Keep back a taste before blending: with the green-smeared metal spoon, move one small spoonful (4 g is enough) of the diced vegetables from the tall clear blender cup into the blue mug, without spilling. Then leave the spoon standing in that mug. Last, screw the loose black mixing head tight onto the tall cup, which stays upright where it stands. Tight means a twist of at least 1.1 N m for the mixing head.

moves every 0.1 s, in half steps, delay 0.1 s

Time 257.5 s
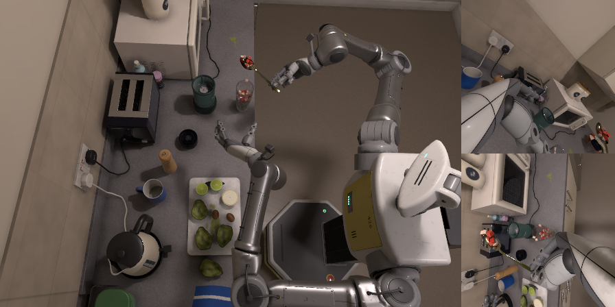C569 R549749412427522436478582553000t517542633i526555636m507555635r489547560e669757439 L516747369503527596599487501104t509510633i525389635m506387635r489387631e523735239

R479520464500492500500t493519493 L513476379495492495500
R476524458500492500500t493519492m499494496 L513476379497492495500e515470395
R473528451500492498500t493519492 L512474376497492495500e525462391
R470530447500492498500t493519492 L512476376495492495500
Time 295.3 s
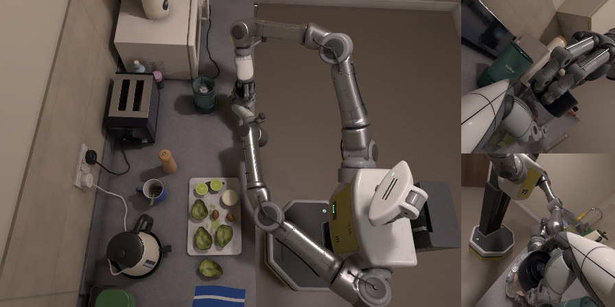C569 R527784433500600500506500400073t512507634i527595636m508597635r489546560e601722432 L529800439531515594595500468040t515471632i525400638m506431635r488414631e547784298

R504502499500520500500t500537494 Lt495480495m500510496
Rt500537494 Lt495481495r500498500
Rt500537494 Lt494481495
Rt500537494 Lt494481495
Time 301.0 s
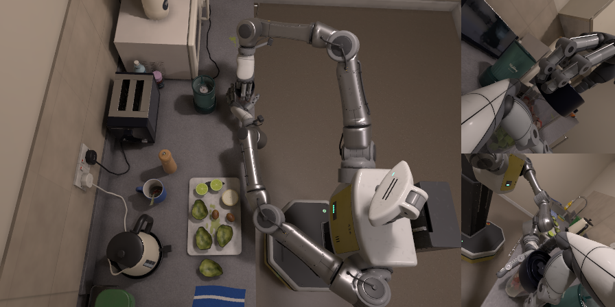C569 R527783432500600500490500401093t510496634i526605636m507606635r489543571e607722435 L528802438531512594595500469101t509507633i525388635m506391635r488391631e547788297

hold
L505498497
hold
hold
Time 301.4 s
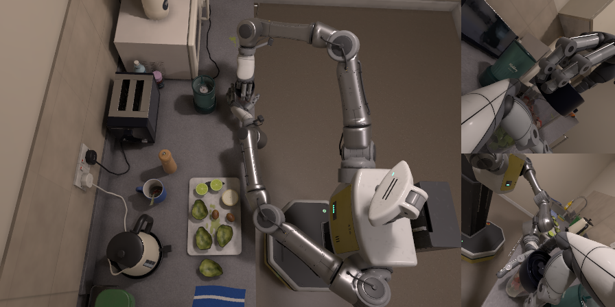C569 R528783432500600500489500401093t510496634i526605636m507606635r489543571e608722435 L528802438531512594595500469101t509507633i525388635m506391635r488391631e547788297

R503498496t501504500i500497500m500497500 Lt501495501i500505501m500503500r500503500
R503500494t501505500i500496500m500495500 L502498498t501494501i500506501m500505500r500505500
Rt501505500i500496500m500495500 Li500506500
R503498496t501505500i500496500m500495500 L503498496t501497500i500504500m500505500r500505500
Rt501505500i500496500m500495500 Lt500497500i500503500m500505500r500505500
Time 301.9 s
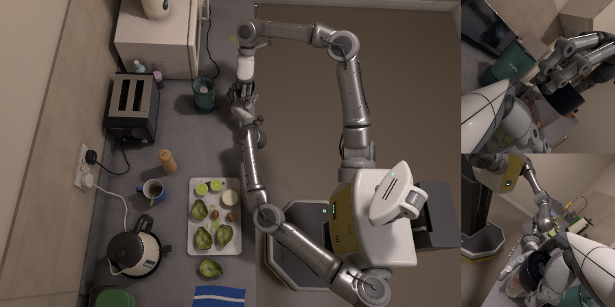C569 R528784432500600500489500401083t511502634i526601636m507601635r489543571e608722435 L528802438531512594595500469090t510501634i525395636m506396635r488395631e547788298

Rt501506500i500496500m500495500 Li500504500m500505500r500505500
Rt501505500i500496500m500501500 Lt501497500m500505500r500505500
Rt500501500i500496500 Li500504500m500505500r500505500
Rt500501500i500501500m500499500 Lt500497500i500504500m500505500r500505500
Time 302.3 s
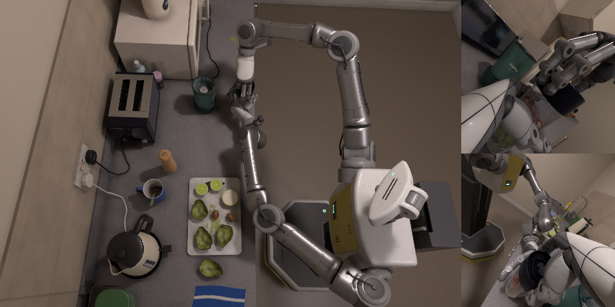C569 R527784432500600500490500401076t511506634i526597636m507600635r489543571e607722435 L528802438531512594595500469081t511498634i525399636m506402635r488402631e547788297

Rt501515500i499494500m500492500r500500498 Lt500497500i500504500m500505500r500505500
Rt502530497i499487500m500485498r500500497 Li500504500m500505500r500505500
Rt503538494i498481499m499481497r500500497 Lt500497500i500504500m500505500r500505500
Rt502537494m499481497r500500497 Lt500497500i500504500m500505500r500505500
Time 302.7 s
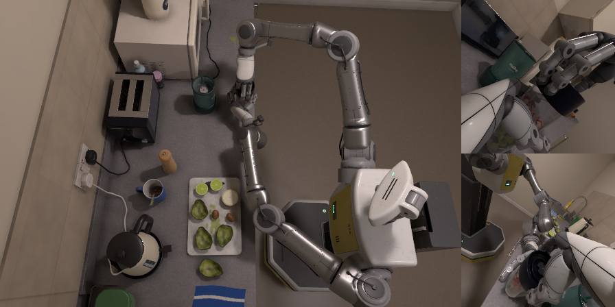C569 R527784432500600500489500401073t512508634i526596635m507599635r489543569e607722435 L528802438531512594595500469072t511495634i525404636m506409635r488408631e547788297

Rt503538493i498480499m499479497r500500497 Lt501497500i500504500m500505500r500505500
Rt503538493r500500497 Lt501497500i500504500m500505500r500505500
Rt502538493r500501497 Lt501497500i500504500m500505500r500505500
Rt502537493r500501497 Lt501496500i500504500m500505500r500505500
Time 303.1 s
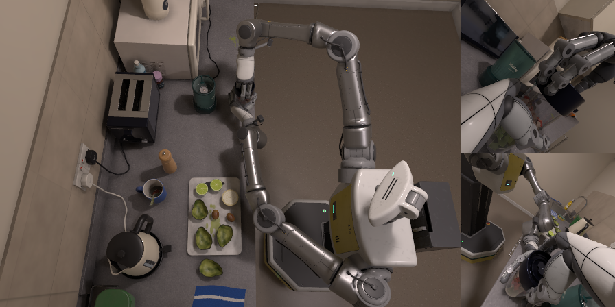C569 R527784432500600500489500401072t512509634i526596635m506598635r489544565e607722435 L528802438531512594595500469063t512491634i525410636m506415635r489415631e547788297

Rt502537493r500501497 Lt501496500i500505500m500505500r500505500
Rt502537493r500501497 Lt501496500i500505500m500505500r500505500
Rt502537493 Lt501495500i500505500m501505500r500505500
Rt502537493m500480497r500501498 Lt501495500i500505500m501505500r500505500
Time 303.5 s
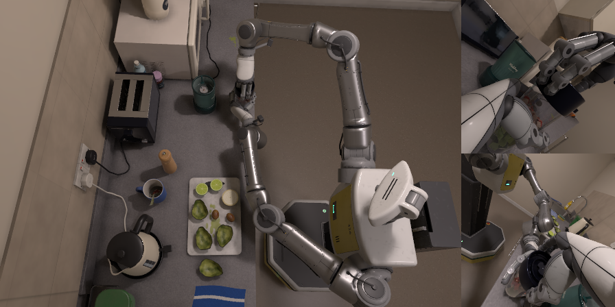C569 R527784432500600500489500401072t512509634i526596635m506598635r489545562e607722435 L528802438531512594595500469052t513486634i525415636m506422635r489421631e547788297

Rt502537493r500501499 Lt501495500i500506500m500505500r500505500
Rt502537493 Lt501495500i500506500m500505500r500505500
Rt502537493r500501500 Lt501495500i500506500m500505500r500505500
R505498497500504500500t501537493 Lt500500499i500500499m500505500r500500499
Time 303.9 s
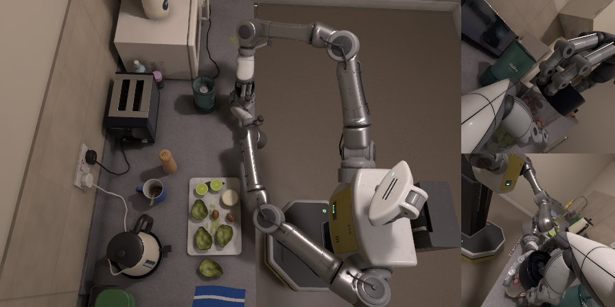C569 R527784432500600500489500401072t512509634i526596635m507598635r489546560e607722435 L528802438531512594595500469041t513481634i525422636m507428635r489426632e547788297

R505498497500516500500t501537493 Lm500505500
R505500497500530502500t501537493 Li500499500m500505500r500499500
R505500497500536502500t501537493 Lt500500501m500506500
R505500497500536500500t501537493 Lt500492500i500503500m500502499r500501500
